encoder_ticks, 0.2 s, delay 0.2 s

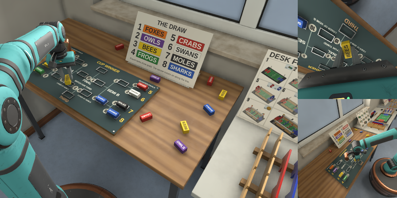R joints -53 -4 111 -1 72 -5, 391 434 888, 1 -1 -100, -85 53 -1, 23. Camera 108 -400 1556, 49 51 -71, 72 -69 0
1445,2006,3315,2041,2870,1994,23

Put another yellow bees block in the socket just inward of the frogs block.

1374,2112,3215,2048,2864,1637,0
